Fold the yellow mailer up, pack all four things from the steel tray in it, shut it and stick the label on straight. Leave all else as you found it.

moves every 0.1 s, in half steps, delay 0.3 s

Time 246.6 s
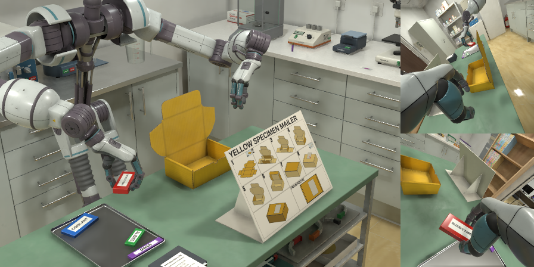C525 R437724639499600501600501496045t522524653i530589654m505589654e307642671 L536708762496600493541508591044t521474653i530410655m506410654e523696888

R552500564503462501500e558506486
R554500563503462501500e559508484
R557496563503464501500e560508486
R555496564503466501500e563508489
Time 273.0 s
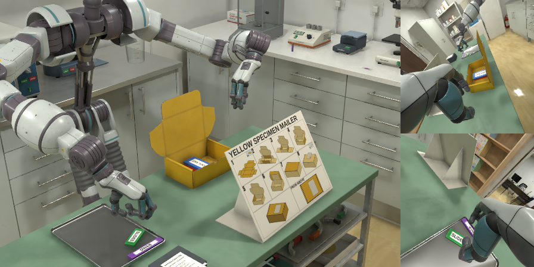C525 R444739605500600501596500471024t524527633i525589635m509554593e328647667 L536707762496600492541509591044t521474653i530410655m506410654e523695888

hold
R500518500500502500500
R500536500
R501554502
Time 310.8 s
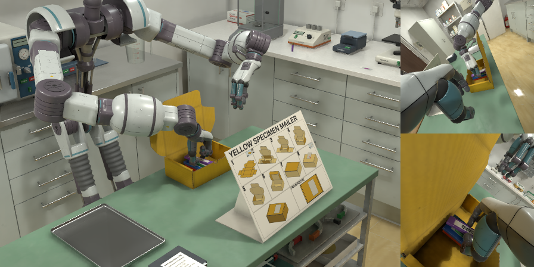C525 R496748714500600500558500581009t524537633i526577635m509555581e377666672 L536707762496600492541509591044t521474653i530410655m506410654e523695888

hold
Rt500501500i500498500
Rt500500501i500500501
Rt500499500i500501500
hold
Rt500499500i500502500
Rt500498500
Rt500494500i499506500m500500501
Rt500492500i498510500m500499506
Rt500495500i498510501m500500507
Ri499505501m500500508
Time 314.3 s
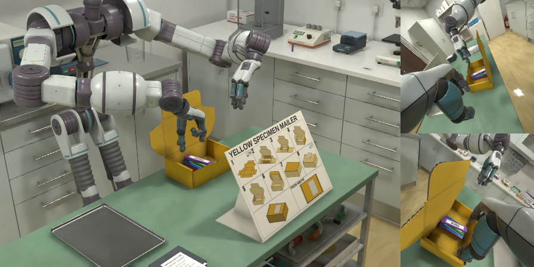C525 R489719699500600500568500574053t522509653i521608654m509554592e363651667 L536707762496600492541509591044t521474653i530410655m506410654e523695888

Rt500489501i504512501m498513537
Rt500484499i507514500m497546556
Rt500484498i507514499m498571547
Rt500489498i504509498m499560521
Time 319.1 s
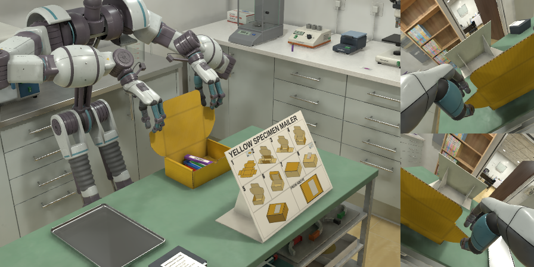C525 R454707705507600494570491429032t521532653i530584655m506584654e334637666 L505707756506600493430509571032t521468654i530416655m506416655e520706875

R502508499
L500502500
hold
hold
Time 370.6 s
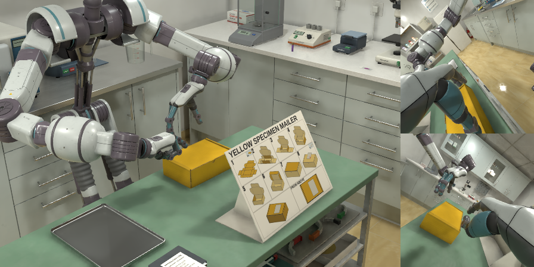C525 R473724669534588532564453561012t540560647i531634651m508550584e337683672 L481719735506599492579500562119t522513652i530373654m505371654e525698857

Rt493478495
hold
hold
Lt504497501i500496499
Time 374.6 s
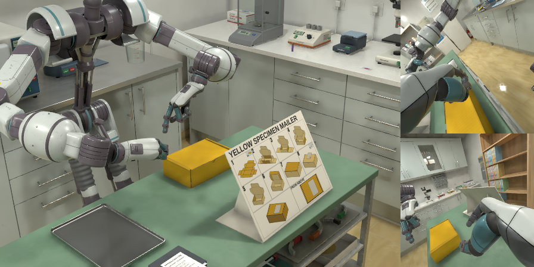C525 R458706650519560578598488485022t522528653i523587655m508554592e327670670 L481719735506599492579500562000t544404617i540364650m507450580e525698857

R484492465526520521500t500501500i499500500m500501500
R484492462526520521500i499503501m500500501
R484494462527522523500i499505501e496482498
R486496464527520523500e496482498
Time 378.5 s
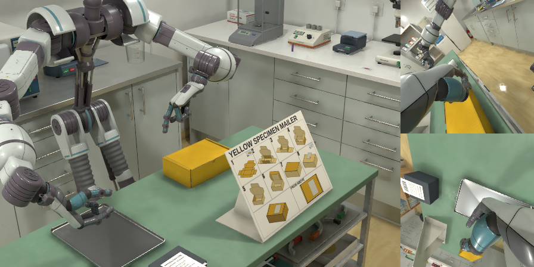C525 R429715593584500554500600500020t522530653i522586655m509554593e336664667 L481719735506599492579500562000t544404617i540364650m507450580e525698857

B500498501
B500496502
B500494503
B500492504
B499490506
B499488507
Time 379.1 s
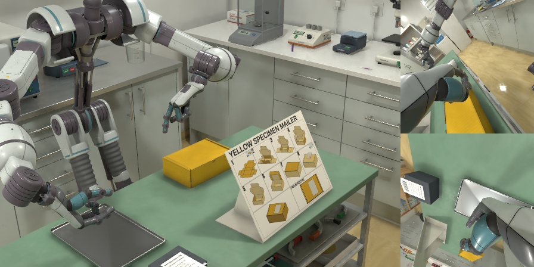C525 R429715593584500554500600500020t522530653i522586655m509554593e336664666 L481719735506599492578500562000t544404617i540364650m507450580e524698856

B500486508
B500484509
B500482510
B499480511
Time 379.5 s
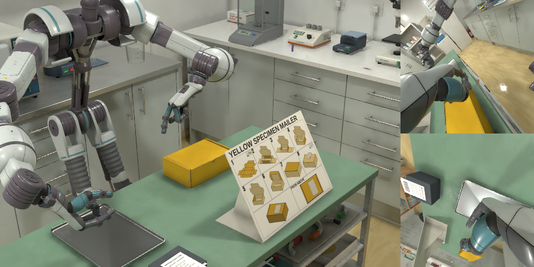C525 R430715591583500555500600500020t522530653i522586655m509554593e336664662 L479719734506599492577500563000t544404617i540364650m507450580e520698856

B499478512
B499476514
B500474515
B500472515
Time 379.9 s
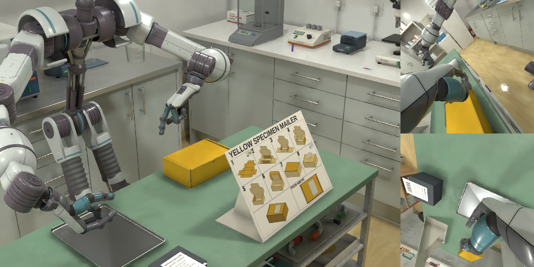C525 R431715587582500558500600500020t522530653i522586655m509554593e335664656 L477719731507599492576500565000t544404617i540364650m507450580e514698855

B500471516
B499470517
B499468518
B499466518
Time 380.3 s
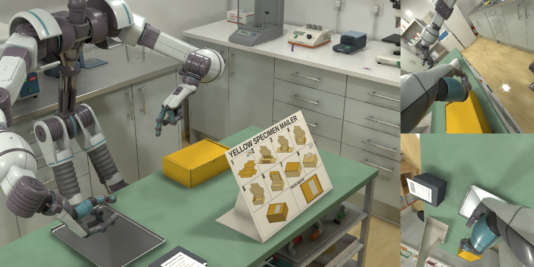C525 R434715581579500562500600500020t522530653i522586655m509554593e335664646 L473719728507599493572500569000t544404617i540364650m507450580e505698853

B500465519
B500464520
B500463521
B499462522
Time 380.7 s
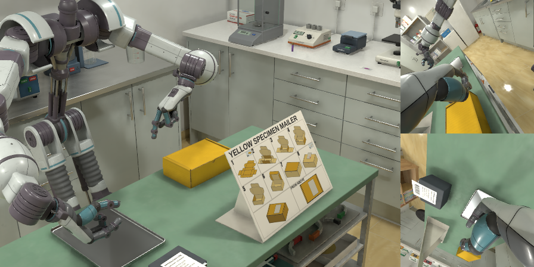C525 R437714576576500565500600500020t522530653i522586655m509554593e335664635 L469719724507599493569500572000t544404617i540364650m507450580e494698850

B499461522
B500459523
B500458523
B500458524
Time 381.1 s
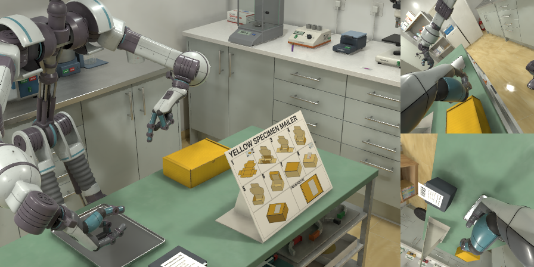C525 R443715568571500570500600500020t522530653i522586655m509554593e337664622 L464719718508599493564500577000t544404617i540364650m507450580e482698846

B499458524
B499457524
B499457524
B500456524
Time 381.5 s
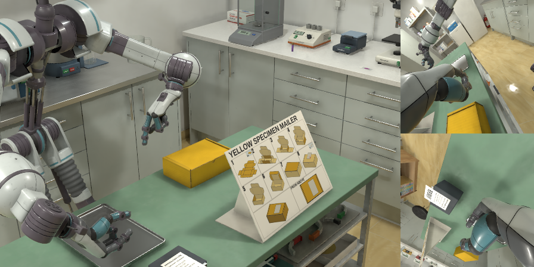C525 R447715561567500574500600500020t522530653i522586655m509554593e339664607 L460719712508599494560500580000t544404617i540364650m507450580e469698841

B500456524
B500456525
B500456525
B499456525
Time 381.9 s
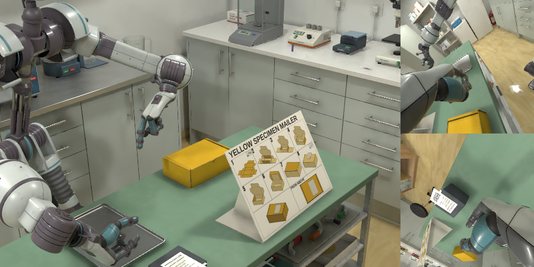C525 R453714555562500578500600500020t522530653i522586655m509554593e342664592 L456719706509599494554500584000t544404617i540364650m507450580e456698834

B499456524
B499457524
B500457524
B500457524
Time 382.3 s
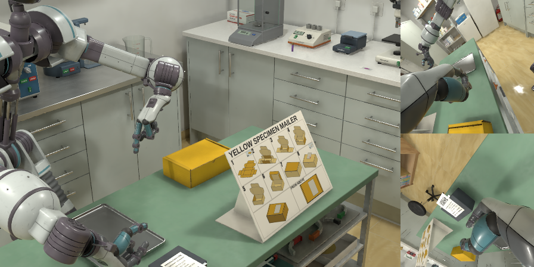C525 R460715548556500583500600500020t522530653i522586655m509554593e346664578 L452719699509599495548500588000t544404617i540364650m507450580e443698827

B500458524
B499459523
B499460522
B499460522
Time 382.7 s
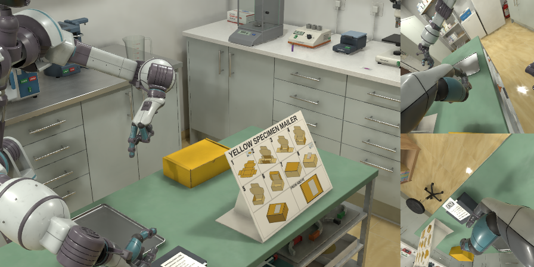C525 R467715541551500586500600500020t522530653i522586655m509554593e351664564 L449719692509599496542500591000t544404617i540364650m507450580e432698819

B500461522
B500462521
B500464520
B499465519
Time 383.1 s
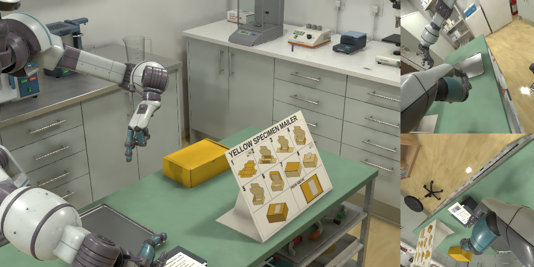C525 R473714536545500589500600500020t522530653i522586655m509554593e357664551 L446719685510599496536500593000t544404617i540364650m507450580e421698811

B499467519
B499468518
B500469517
B500471516
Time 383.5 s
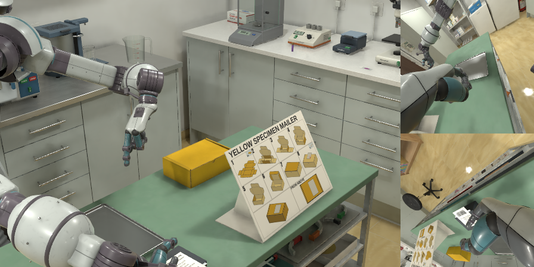C525 R480715531540500592500600500020t522530653i522586655m509554593e363664540 L444719678510599497531500595000t544404617i540364650m507450580e412698803

B500473516
B499474515
B499476513
B499478512
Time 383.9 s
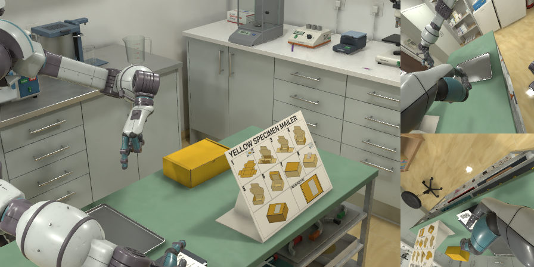C525 R486715528536500593500600500020t522530653i522586655m509554593e368664532 L443719673510599497526500596000t544404617i540364650m507450580e405698796

B500480511
B500481511
B500483509
B500486508
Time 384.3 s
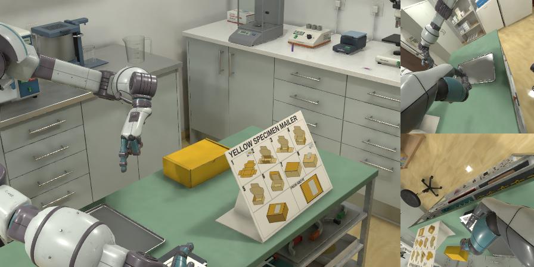C525 R490715525532500595500600500020t522530653i522586655m509554593e372664525 L442719669510599498523500597000t544404617i540364650m507450580e400698791

B500488507
B499490506
B499492504
B500494503
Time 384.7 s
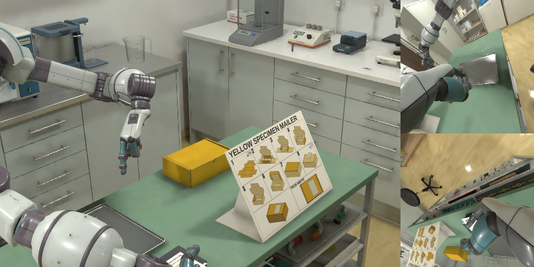C525 R493715524530500595500600500020t522530653i522586655m509554593e375664521 L442719666510599498520500598000t544404617i540364650m507450580e397698787

B500496502
hold
hold
hold
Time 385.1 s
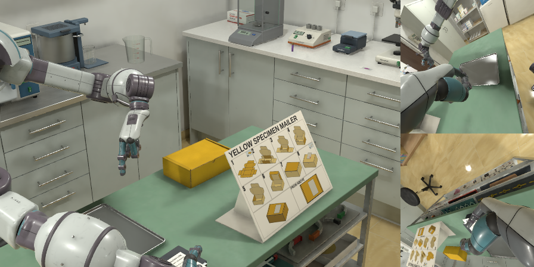C525 R495715523529500596500600500020t522530653i522586655m509554593e376664519 L441719665510599498519500598000t544404617i540364650m507450580e395698785

R501514504t500501500i500499500
R501534509
R503560515t500503499i501496499m500500499
R505576518t499501500i500498500m500500501
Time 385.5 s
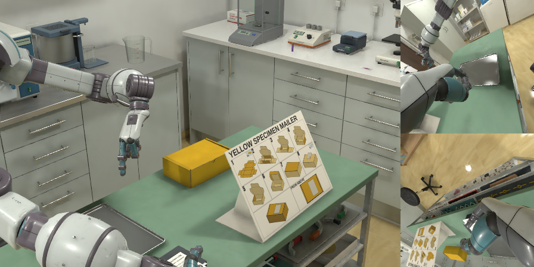C525 R495715523529500596500600500020t522530653i522586655m509554593e376664519 L441719665510599498519500598000t544404617i540364650m507450580e395698785

R504584521500498500500t500501500i500498500m500501500
R504582524t500505499i500495499m500500498
R503566519t500501500i500499500m499500500
R503550512t500502500i500497500m500499500
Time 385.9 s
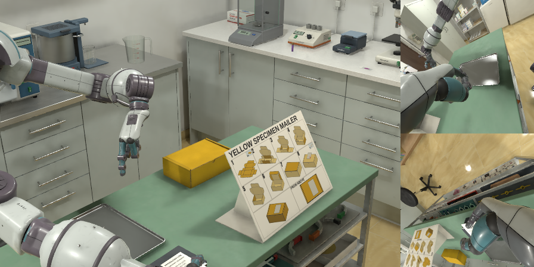C525 R495727526528500596500600500017t521532653i523584655m509554593e380671523 L441719665510599498519500598000t544404617i540364650m507450580e395698785

R501526504t500498501i500503501m500500501
Ri500502500
hold
hold
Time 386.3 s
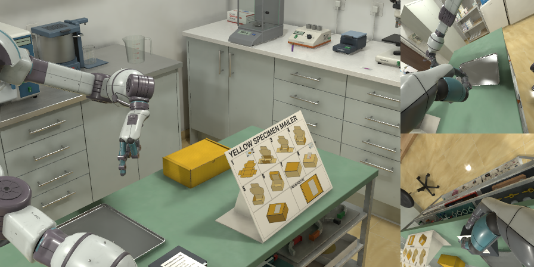C525 R496740530527500596500600500013t522534653i523581655m508554592e383677529 L441719665510599498519500598000t544404617i540364650m507450580e395698785

hold
R497500507
R491498516
R484496523
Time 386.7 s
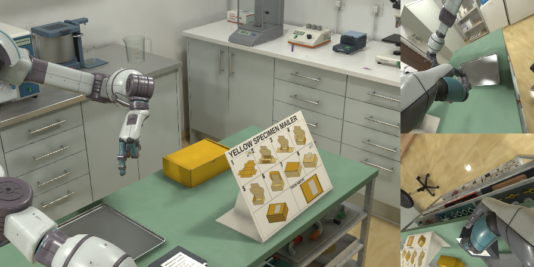C525 R496740530528500596500600500016t521533653i523583655m508554593e383677528 L441719665510599498519500598000t544404617i540364650m507450580e395698785

R481496529
R482496527500502500500
R486498522
hold
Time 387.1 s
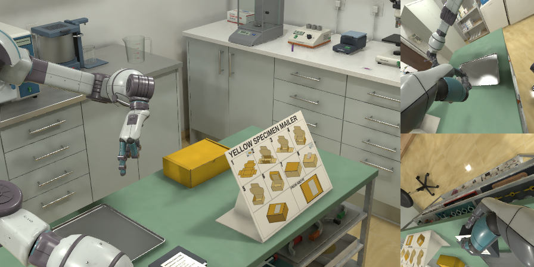C525 R493739534528500596500600500016t521533653i523583655m508554593e376676522 L441719665510599498519500598000t544404617i540364650m507450580e395698785

R499500506
R500500500
hold
hold
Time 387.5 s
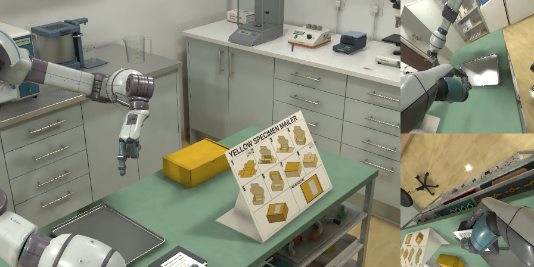C525 R492739537528500596500600500016t521533653i523583655m508554593e371675518 L441719665510599498519500598000t544404617i540364650m507450580e395698785

hold
Rt500502500i500499500
R500502500t500505500i500496500
Rt500505500
Rt500504500i500496500
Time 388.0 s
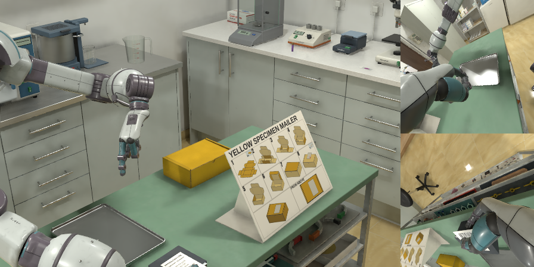C525 R492739537528500596500600500015t522533653i523583655m508554593e371675518 L441719665510599498519500598000t544404617i540364650m507450580e395698785

Rt500504500i501496500
Rt500504500i501496500
Rt499504500i500496500
Rt500504500i500496500
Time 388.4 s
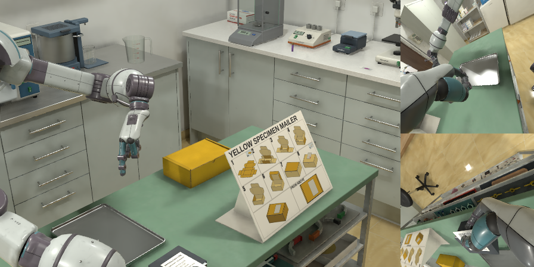C525 R492739537528500596500600500007t522539653i524578655m508554593e371675518 L441719665510599498519500598000t544404617i540364650m507450580e395698785

Rt500504500i500496500
Rt500504500i501496500
Rt500504500i501496500
Rt500504500i501496500
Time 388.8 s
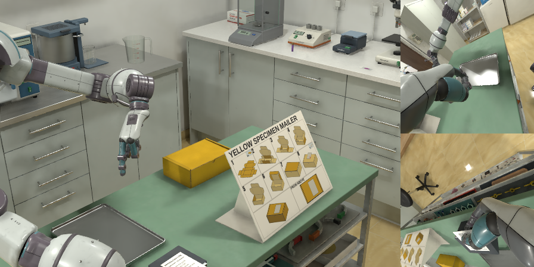C525 R492739537528500596500600500000t522544653i524573655m508554593e371675518 L441719665510599498519500598000t544404617i540364650m507450580e395698785

Rt500504500i500496500
Rt500504500i500496500
Rt500502499i500499499
Rt500507497i501494497m500500497
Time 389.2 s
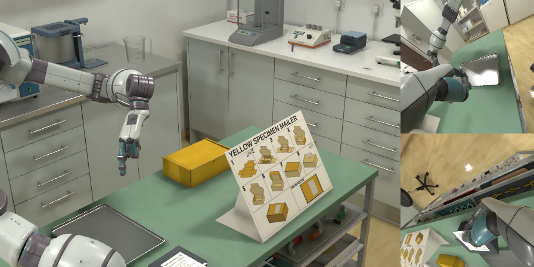C525 R492739537528500596500600500000t522548653i525568655m508554593e371675518 L441719665510599498519500598000t544404617i540364650m507450580e395698785

Rt501512495i502489495m500499496
Rt501513495i502488495m500500496
Rt501512496i502488496m500500496
Rm500500496
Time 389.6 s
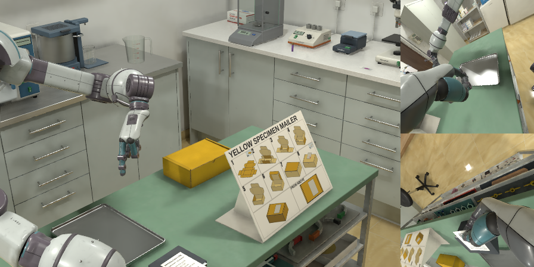C525 R492739537528500596500600500000t522550653i525567654m508554590e371675518 L441719665510599498519500598000t544404617i540364650m507450580e395698785

R501502497m500500496
Rm500500496
Ri502490496m500500496
Rm500500496
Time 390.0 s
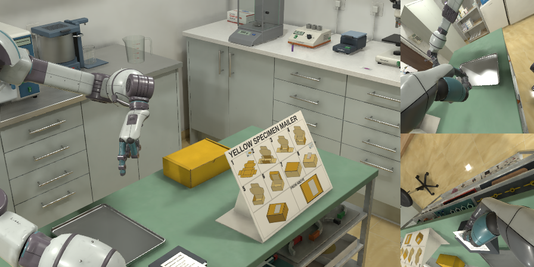C525 R492739537528500596500600500000t522550653i525566654m508554585e371675518 L441719665510599498519500598000t544404617i540364650m507450580e395698785

Rm500501497
R502500496
R506496494
R509492492
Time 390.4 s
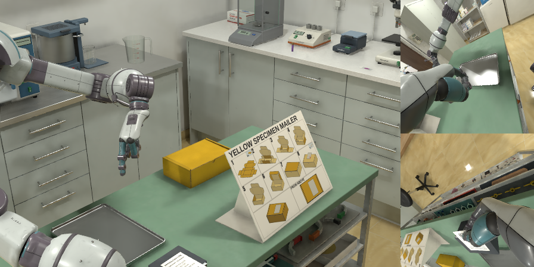C525 R492739537528500596500600500000t522550653i525565654m508555580e371675518 L441719665510599498519500598000t544404617i540364650m507450580e395698785

R511490488
R514488486
R513488491
R510486493
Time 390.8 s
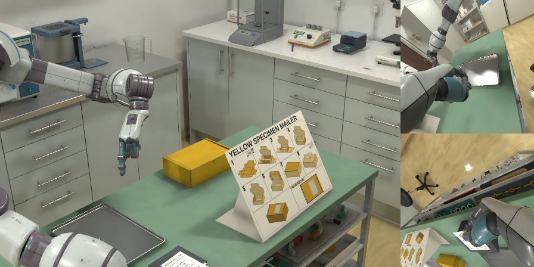C525 R493738536528500596500600500000t521550652i526565654m508555579e372675519 L441719665510599498519500598000t544404617i540364650m507450580e395698785

hold
hold
hold
hold
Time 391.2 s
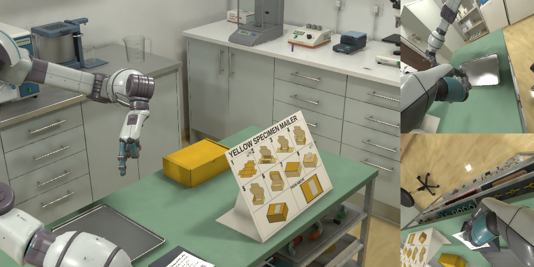C525 R495736534528500596500600500000t521550652i526565654m508555579e375674521 L441719665510599498519500598000t544404617i540364650m507450580e395698785

R500476500t503512496m500501499
R500450500
R497422502
R488416508
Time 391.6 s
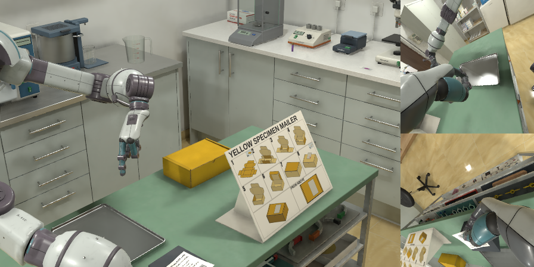C525 R495735534528500596500600500000t521551652i526565654m508556579e374674520 L441719665510599498519500598000t544404617i540364650m507450580e395698785

R479410516
R468414528e441454455
R452426544e429456451
R444442549
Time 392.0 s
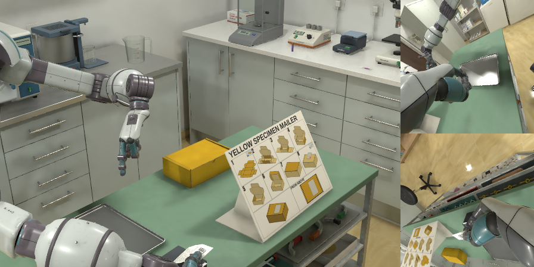C525 R493718536529500596500600500000t521551652i526565654m508556579e367667513 L441719665510599498519500598000t544404617i540364650m507450580e395698785

R458470535
R483488514
R499502503
hold
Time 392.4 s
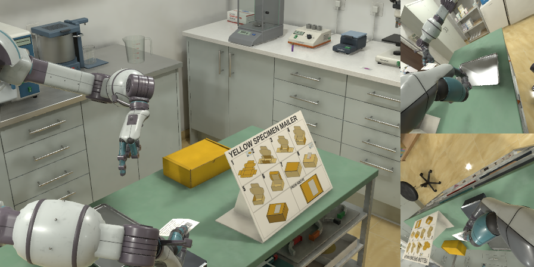C525 R483706544529500596500600499000t521551652i526565654m508556579e354660505 L441719665510599498519500598000t544404617i540364650m507450580e395698785

hold
hold
hold
R497498499
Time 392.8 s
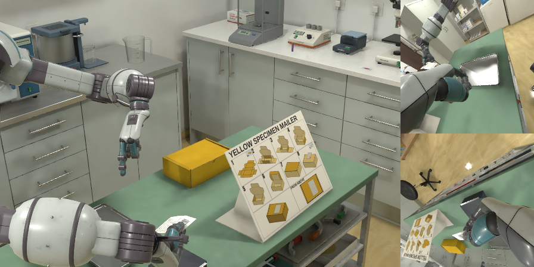C525 R483707545528500596500600500000t521551652i526565654m508556579e354660505 L441719665510599498519500598000t544404617i540364650m507450580e395698785

hold
Rt504512496
hold
hold
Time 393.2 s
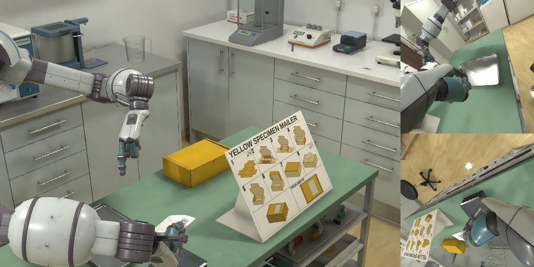C525 R483706544528500596500600500000t521551652i526565654m508556579e353660505 L441719665510599498519500598000t544404617i540364650m507450580e395698785

R491498518 L502496511504502495500
R480500535 L506494520505504489500
R472500548497500499500 L509490528507506486500
R469500552497502499500 L507490532509508484500
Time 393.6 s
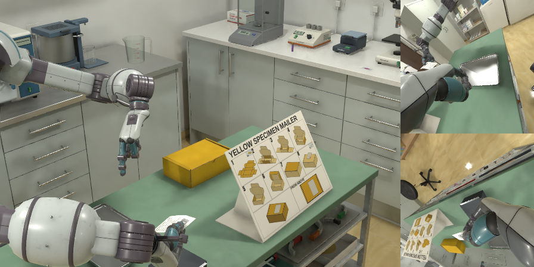C525 R483706545528500596500600500000t522551652i526565654m508556579e353660505 L441719665511599499520499598000t544404617i540364650m507450580e395697786

R468498557 L509488535511510481500
R466500561498502501500 L513488537513510479500
R463500568 L515488540512510478500
R464500572498500501500e476486489 L514486543513510477500
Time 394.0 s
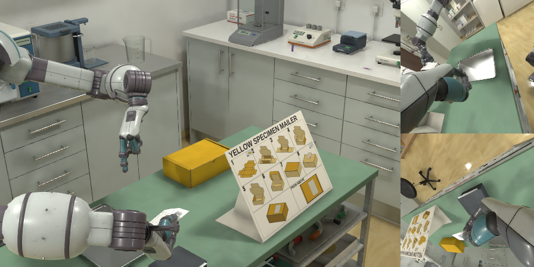C525 R477706556529501596500600499000t522551652i526565654m508556579e346658502 L444717672522597504524491597000t544404617i540364650m507450580e394694790

R464502579498500501500e481486493 L515488548515510476500
R466498583497500502500 L516486549515512476500
R467498587 L518484553516512473500
R469504590497502502500 L517490551516512473500
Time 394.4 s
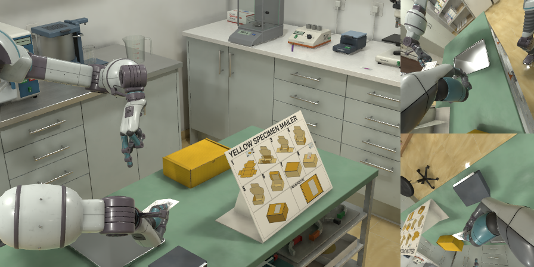C525 R469706573530503595500600497000t522551652i526565654m508556579e341656500 L448714682540591511529476593000t544404617i540364650m507450580e392689795

R472502595 L521488553516512470500
R476500598497502499500 L524488554516514470500
R480502600 L525492555517514472500
R488502602497502502500e537500512 L525492555517514472500
